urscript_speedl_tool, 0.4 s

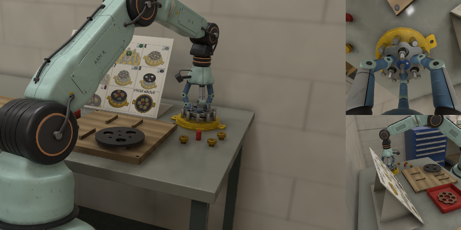R 106 356 1186, 0 100 0, -9 0 100, 35, tips 0 -25 145, 22 13 146, -22 13 146. Base. Camera 409, 2 31 95, 100 -6 0

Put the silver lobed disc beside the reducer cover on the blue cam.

speedl(in_tool([0.000, 0.000, 0.000, 0.00, 0.00, 0.00]), a=5)
rq_move(183)
set_thumb([0.000, -0.041, 0.014])
set_index([0.047, 0.027, 0.022])
set_middle([-0.050, 0.028, 0.024])
set_base([0.000, 0.000, 0.000])
